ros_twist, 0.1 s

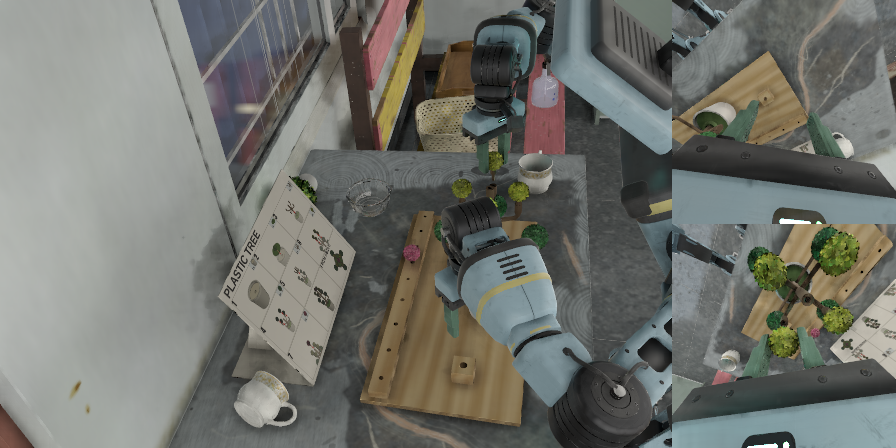R 419 -42 380, 0 0 -100, 71 71 0, 36. L 419 300 301, 1 0 -100, 71 71 1, 68. Base. Camera 315 1057 1164, 30 -71 -63, -95 -27 -14

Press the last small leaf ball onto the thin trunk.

right_twist: {linear: {x: -0.011, y: -0.003, z: -0.056}, angular: {x: 0.00, y: 0.00, z: 0.00}}
right_gripper: {position: 0.025}
left_twist: {linear: {x: 0.000, y: 0.000, z: 0.000}, angular: {x: 0.00, y: 0.00, z: 0.00}}
left_gripper: {position: 0.068}
cmd_vel: {linear: {x: 0.000, y: 0.000}, angular: {z: 0.00}}
